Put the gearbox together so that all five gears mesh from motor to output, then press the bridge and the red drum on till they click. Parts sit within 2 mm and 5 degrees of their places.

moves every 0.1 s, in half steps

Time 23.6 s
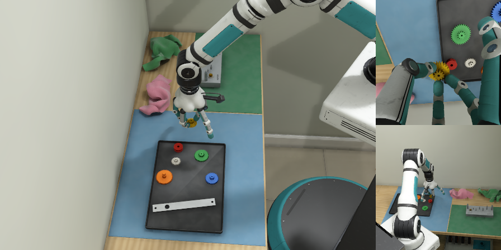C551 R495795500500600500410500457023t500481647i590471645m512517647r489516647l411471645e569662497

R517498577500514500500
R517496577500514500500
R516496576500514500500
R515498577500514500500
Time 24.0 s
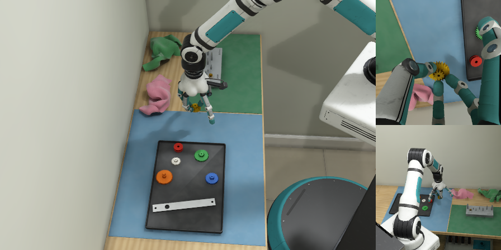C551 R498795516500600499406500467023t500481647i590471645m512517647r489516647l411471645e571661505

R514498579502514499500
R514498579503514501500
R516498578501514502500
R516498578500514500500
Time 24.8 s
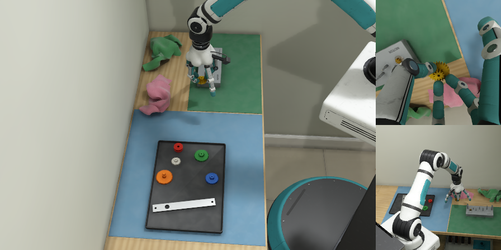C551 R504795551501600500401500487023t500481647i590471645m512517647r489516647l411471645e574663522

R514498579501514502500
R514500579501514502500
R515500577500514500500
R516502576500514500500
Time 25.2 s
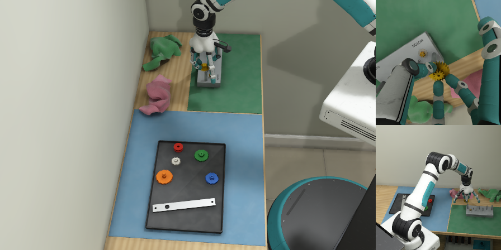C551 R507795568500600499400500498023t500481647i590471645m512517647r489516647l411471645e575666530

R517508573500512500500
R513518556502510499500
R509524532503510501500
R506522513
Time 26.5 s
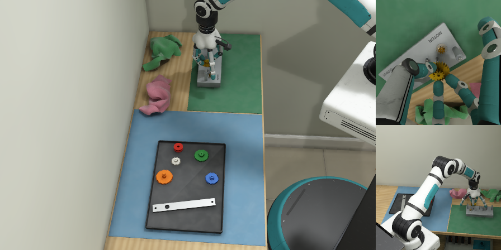C551 R509802578500600500400500507023t500481647i590471645m512517647r489516647l411471645e575673537

R504516499500494500500
R506520501498494501500
R506520501498494501500
R503514501
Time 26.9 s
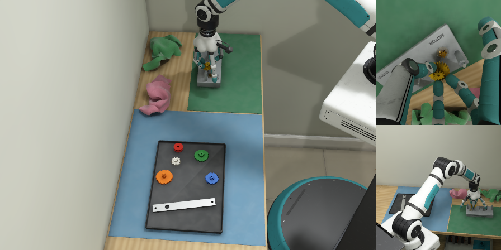C551 R509806578500600500400500503023t500481647i590471645m512517647r489516647l411471645e574675538

R503508501
R503504501500498500500
hold
hold
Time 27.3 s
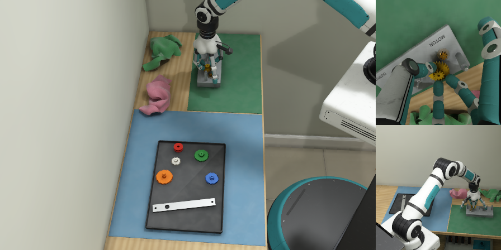C551 R509809578500600499400500501023t500481647i590471645m512517647r489516647l411471645e573677539

hold
R503498501
R504500502
R504502502
R506502501
hold
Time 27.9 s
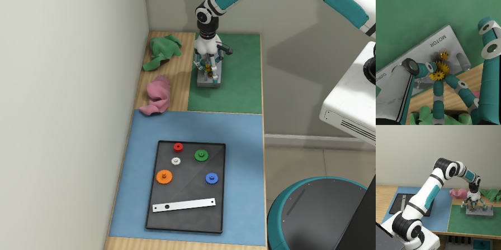C551 R510809579500600499400500501023t500481647i590471645m512517647r489516647l411471645e573677539

hold
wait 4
R503500501
R503502501
hold
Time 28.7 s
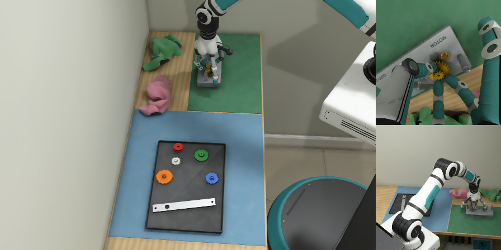C551 R510810579500600499400500501023t500481647i590471645m512517647r489516647l411471645e573677539

R503500501
R503500501
R503502501
hold
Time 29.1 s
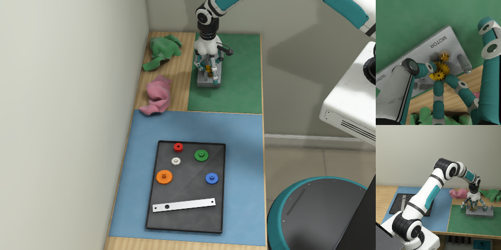C551 R510810579500600499400500501023t500481647i590471645m512517647r489516647l411471645e573678539

R503500501
hold
R503500501
hold
R503500501
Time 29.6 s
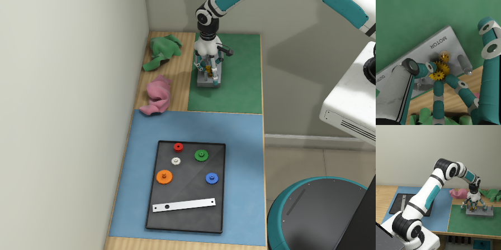C551 R510811579500600499400500501023t500481647i590471645m512517647r489516647l411471645e573678539

R503502501
hold
R502500499
R502500499
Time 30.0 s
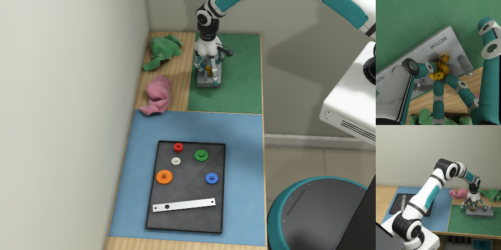C551 R510811578500600499400500501023t500481647i590471645m512517647r489516647l411471645e573678539

hold
hold
R503500501
hold
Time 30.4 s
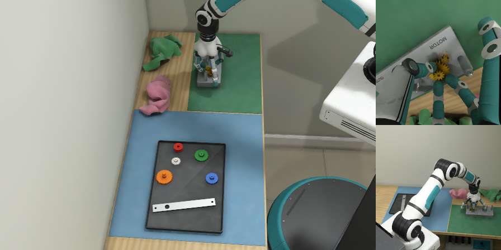C551 R510812578500600499400500501023t500481647i590471645m512517647r489516647l411471645e573679539

R503500501
R502500499
R502502499
hold
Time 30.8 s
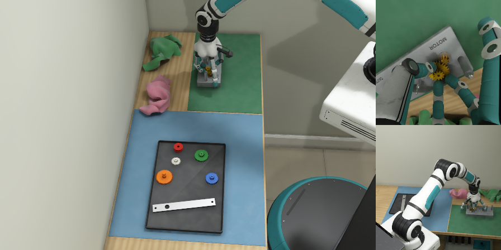C551 R510813578500600499400500501023t500481647i590471645m512517647r489515647l411471645e572679539

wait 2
R503500501
R503502501
hold
R502500499
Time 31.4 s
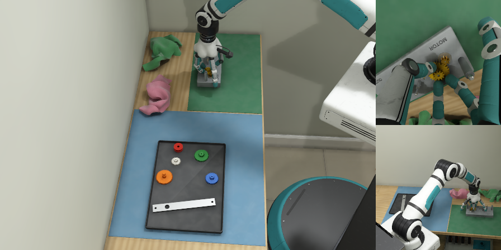C551 R510813578500600499400500501023t500481647i590471645m512517647r489515647l411471645e572680539

R503500498
hold
R502502499
R503502501
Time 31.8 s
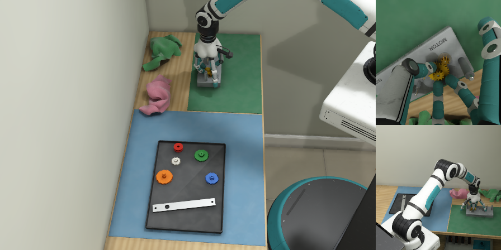C551 R510813578500600500400500501023t500481647i590471645m511517647r488515647l411471645e572680539

R503498501
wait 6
Rt500508495i505498497m496493496r504495496l494498497
Rt500502498i513496492m499497498r501499498l487496492
Rt500498499i520493487m501500499r499501499l482494489
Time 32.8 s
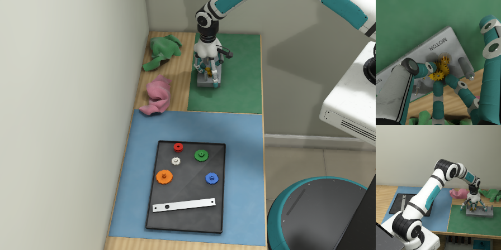C551 R510813578500600499400500501023t500481647i594470642m511517647r488515646l406469643e572680539

Rt500498500r499502500l484495489
Rt500498500i512496491l488496490
hold
hold
Rl498499498
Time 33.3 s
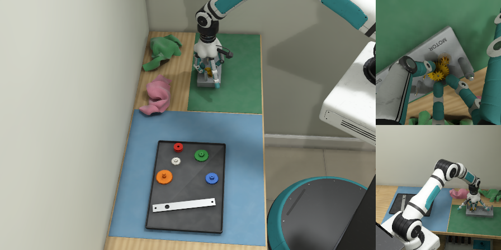C551 R510813578500600499400500501026t500479647i612464630m512517646r487517646l392465633e572680539

R503496501l495499496
hold
R503496501l496499496
Rl497499497
Rl497499497
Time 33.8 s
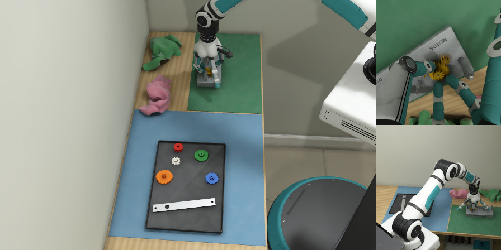C551 R510813578500600499400500501026t500479647i612464630m512517646r487517646l389464631e572679539

hold
R503496501
R503490501
R503482501l498499498
R503470501
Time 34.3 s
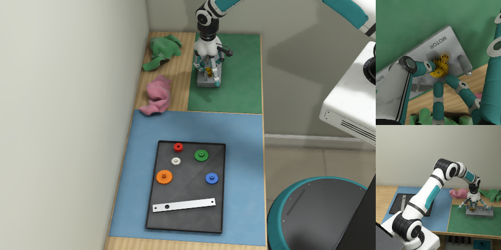C551 R510810578500600499400500501026t500479647i612464630m512517646r487517646l388464630e573678539

R503458498
R500442488l500500499
R496436476500498500500
R492450455500494500500
